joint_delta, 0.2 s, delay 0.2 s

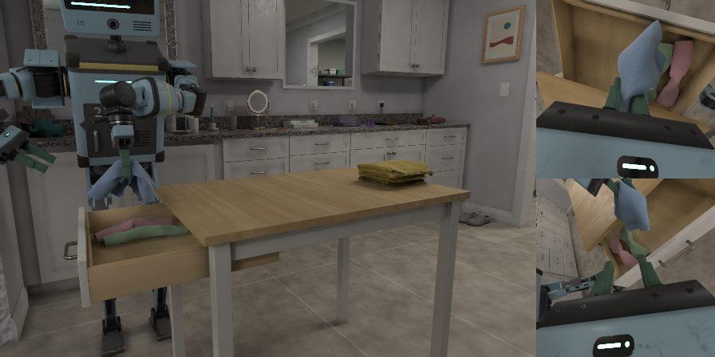R joints 88 65 -74 96 -48 54 -52, 510 -239 890, 10 83 -55, 88 -33 -34, 43. L joints 102 -4 -78 57 -119 87 -31, 605 -51 859, 20 1 -98, -98 0 -20, 16. Torso joints 405. Base. Camera 1630 -150 1017, -87 45 -18, 46 89 -1

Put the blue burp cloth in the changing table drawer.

R500500500500500500500499 L492490475476460458507499 B500500500
